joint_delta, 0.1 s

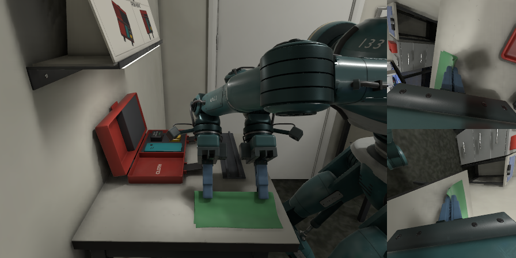R joints 68 11 -87 106 -114 53 -85, 339 169 27, 0 66 -75, 1 75 66, 2. L joints 96 13 -117 88 85 -105 -107, 460 168 26, 1 67 -75, 0 -75 -67, 2. Torso joints 307. Base. Camera 479 592 378, 2 -91 -42, -100 -2 -1

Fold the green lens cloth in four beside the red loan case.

R496505500501501494496501 L498497500498500500502501 B500500500
